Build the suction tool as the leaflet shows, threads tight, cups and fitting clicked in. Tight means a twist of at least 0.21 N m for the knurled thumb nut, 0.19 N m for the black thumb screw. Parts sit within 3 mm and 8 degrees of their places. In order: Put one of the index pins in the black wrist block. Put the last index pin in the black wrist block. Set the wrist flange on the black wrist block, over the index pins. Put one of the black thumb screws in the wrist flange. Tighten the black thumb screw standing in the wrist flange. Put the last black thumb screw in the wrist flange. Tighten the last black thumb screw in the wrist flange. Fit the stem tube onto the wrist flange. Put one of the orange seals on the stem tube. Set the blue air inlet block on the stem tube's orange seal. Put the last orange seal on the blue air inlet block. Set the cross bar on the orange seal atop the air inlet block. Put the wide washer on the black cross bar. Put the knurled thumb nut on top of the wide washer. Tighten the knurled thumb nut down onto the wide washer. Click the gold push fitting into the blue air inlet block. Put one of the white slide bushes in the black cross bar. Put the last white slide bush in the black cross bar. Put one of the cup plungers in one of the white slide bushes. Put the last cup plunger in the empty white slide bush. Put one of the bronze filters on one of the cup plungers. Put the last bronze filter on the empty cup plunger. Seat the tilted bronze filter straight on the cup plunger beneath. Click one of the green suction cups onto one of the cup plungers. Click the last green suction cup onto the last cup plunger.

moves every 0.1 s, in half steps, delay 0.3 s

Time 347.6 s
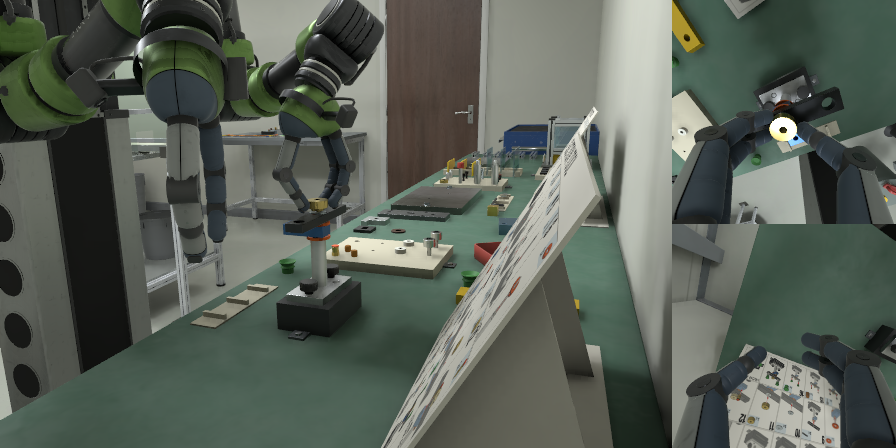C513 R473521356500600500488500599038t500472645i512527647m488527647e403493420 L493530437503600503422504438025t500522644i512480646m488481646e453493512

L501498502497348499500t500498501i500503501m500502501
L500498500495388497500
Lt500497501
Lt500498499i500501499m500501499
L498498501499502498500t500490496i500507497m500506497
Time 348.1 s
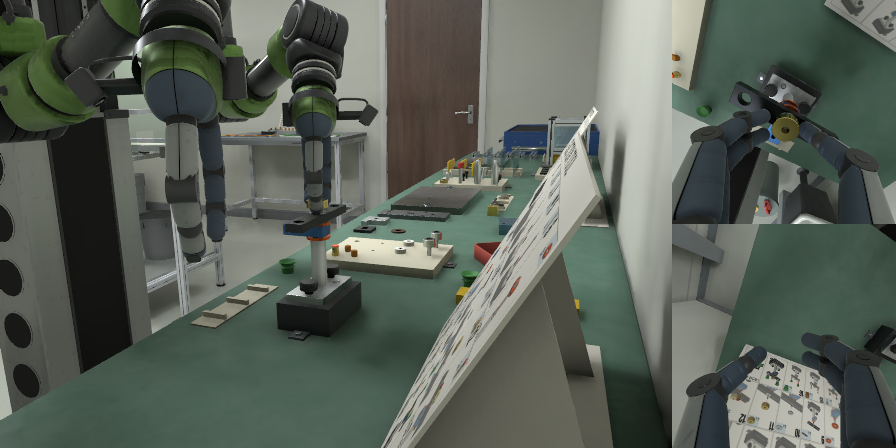C513 R472521356500600500488500599038t500472645i512527647m488527647e403493420 L493530437499600505509505401029t500524645i512478646m488478646e446493521

L499498503500546500500t500487495i500509497m500508497
L499498503500594500500t500485494i500511496m500510497
L497496503500630500500t500481492i500514495m500513496
L497496503498650501500t500480491m500513495
L497496503498660501500t500479491i500515495m500514495
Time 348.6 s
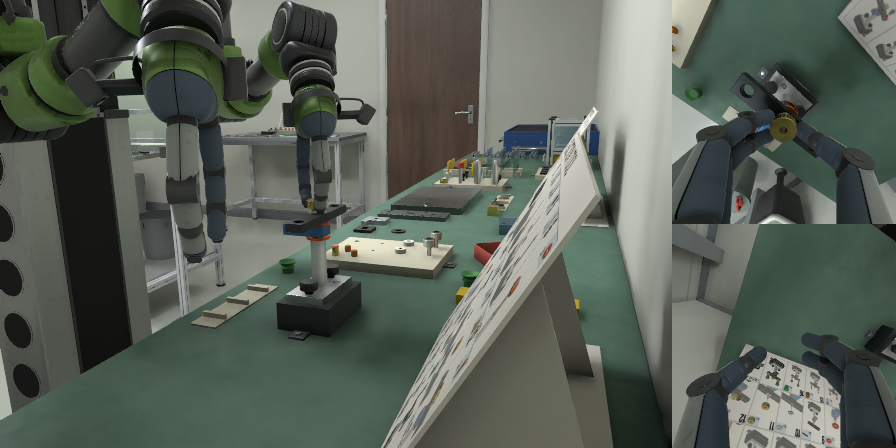C513 R473521356500600500488500599038t500472645i512527647m488527647e403493420 L493530437499600504515504401021t500521644i512482645m488483645e444493523

L497496505498654501500t500484494i500511496m500510496
L497496505497614503500t500495499i500504499m500504499
L497496505499558503500t500501500i500499500m500499500
L499496503499480503500t500502500i500498500m500498500
L499496503501416502500t500503500i500497500m500497500
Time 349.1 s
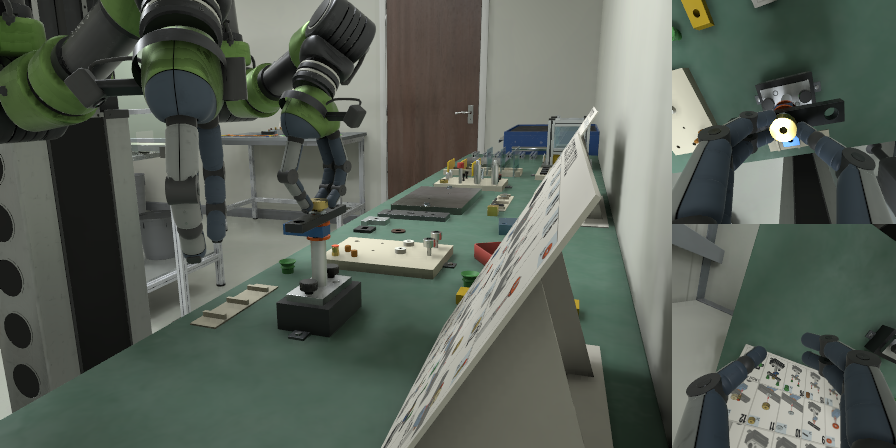C513 R473521356500600500488500599038t500472645i512527647m488527647e403493420 L493530437504600503426505433019t500520644i512483645m488484645e451493515

L499498503500372500500t500503500i500497500m500497500
L498498501500352500500i500497500
L500500500497344499500m500498500
L501500497497348499500t500498501i500503501m500502501
L501500497495390497500i500503501
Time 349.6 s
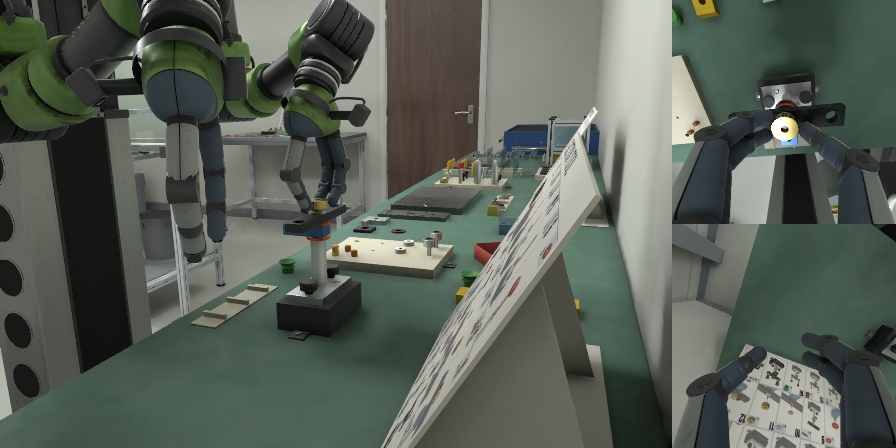C513 R473521356500600500488500599038t500472645i512527647m488527647e403493420 L493530437502600504449505414028t500525644i512479646m488480645e450493515

L499498498495436497500t500501501i500500501m500499501
Lt500492498i500506498m500505499
L498498501499500498500t500482493i500513495m500513495
L497498503500546500500t500499500i500501500m500501500
L496498501502594499500t500493498i500506499m500505499
